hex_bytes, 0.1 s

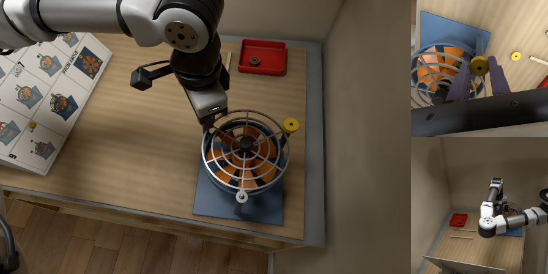R -29 417 250, 0 100 0, -38 0 92, 26. Base. Camera 605, -6 90 44, 100 6 0

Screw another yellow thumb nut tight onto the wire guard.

80080080080080080BA07800800800
